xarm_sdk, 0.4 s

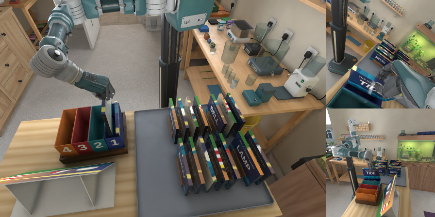R 322 -491 280, -9 3 -100, 21 98 1, 9, tips 15 34 124, 24 58 125, 6 58 125, -10 43 56, -22 42 51. Base. Camera 844 -474 757, -60 27 -76, 40 92 1
arm.set_servo_cartesian([322.0, -491.3, 279.7, 179.2, -5.2, 168.1])
arm.set_gripper_position(81)
arm.move_thumb(14.7, 33.9, 123.7)
arm.move_index(24.0, 57.9, 125.5)
arm.move_middle(5.6, 58.2, 125.3)
arm.move_ring(-10.0, 43.0, 56.2)
arm.move_little(-21.7, 41.6, 51.0)
base.move(0.0, 0.0, 0.0)

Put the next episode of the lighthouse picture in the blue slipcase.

arm.set_servo_cartesian([320.8, -484.8, 268.1, 178.0, -4.8, 167.9])
arm.set_gripper_position(0)
arm.move_thumb(15.8, 47.9, 118.8)
arm.move_index(22.6, 50.7, 123.1)
arm.move_middle(5.8, 50.1, 121.8)
arm.move_ring(-10.1, 43.2, 56.1)
arm.move_little(-21.2, 41.0, 51.2)
base.move(0.0, 0.2, 0.0)
